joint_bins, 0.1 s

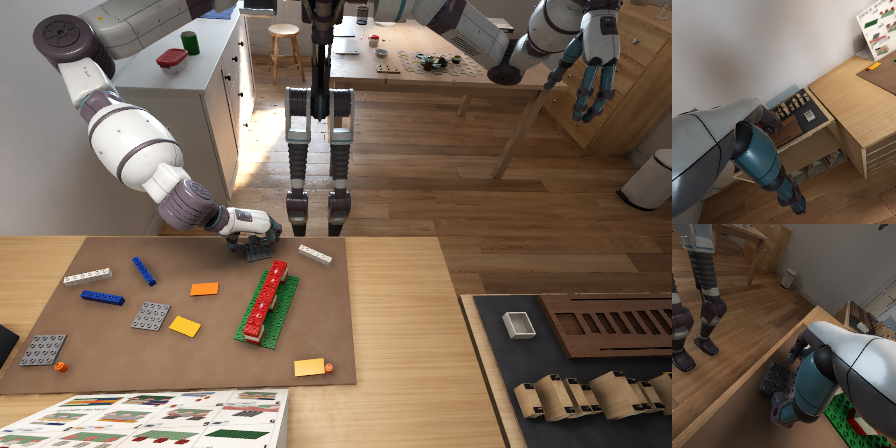R joints 83 52 -96 93 116 -57 -78, 582 -190 35, -6 1 -100, -25 97 3, 37, tips 23 19 142, 23 97 143, 8 54 93. L joints 8 59 44 127 70 -100 14, 454 544 412, 0 0 -100, -100 0 0, 119, tips 21 13 152, 30 -130 154, 6 -130 154. Torso joints 533. Base. Camera 1140 -51 748, -66 9 -74, 6 100 6

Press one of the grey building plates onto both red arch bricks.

127 128 128 127 128 128 127 79 128 128 128 128 128 128 128 128 128 128 128 128 128 128 128 128 255 128 128 128 128 128 128 128 128 128 128 128 128 128
